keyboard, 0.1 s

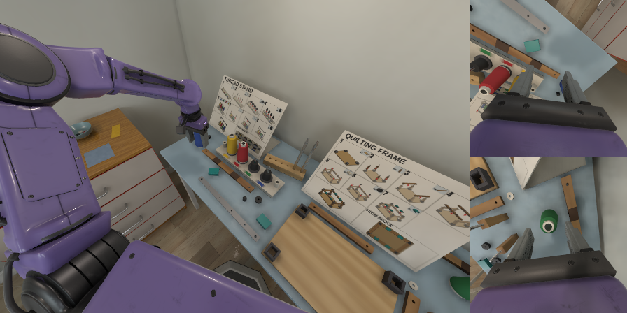R 705 495 -1, -10 98 14, 80 0 59, 63. L -153 460 471, 0 100 0, -91 0 41, 58. Base. Camera 1442, 0 76 64, 100 0 0

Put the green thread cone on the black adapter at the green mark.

R> f3
